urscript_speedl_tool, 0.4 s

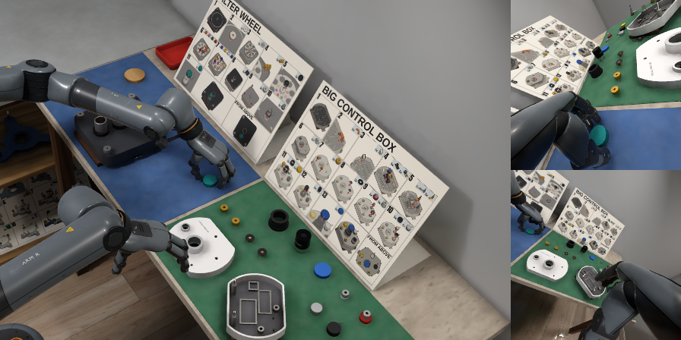R -115 1084 811, 0 100 0, 94 0 35, 96, tips 17 -13 122, 29 106 123, 6 107 125, -18 107 121. L -12 1300 1241, 0 100 0, -96 0 28, 44, tips 17 -16 123, 26 -77 125, 6 -77 124, -13 -40 67. Base. Camera 2180, 6 71 70, 100 -8 0

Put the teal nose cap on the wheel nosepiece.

speedl(in_tool([0.000, 0.000, 0.000, 0.00, 0.00, 0.00]), a=5) # right
rq_move(0) # right
set_thumb([0.000, 0.000, 0.000]) # right
set_index([0.000, 0.000, 0.000]) # right
set_middle([0.000, 0.000, 0.000]) # right
set_ring([0.000, 0.000, 0.000]) # right
speedl(in_tool([0.000, 0.000, 0.000, 0.00, 0.00, 0.00]), a=5) # left
rq_move(169) # left
set_thumb([0.000, -0.013, 0.001]) # left
set_index([-0.002, 0.013, 0.000]) # left
set_middle([0.000, 0.012, 0.002]) # left
set_ring([0.000, 0.000, 0.000]) # left
set_base([0.000, 0.000, 0.000])
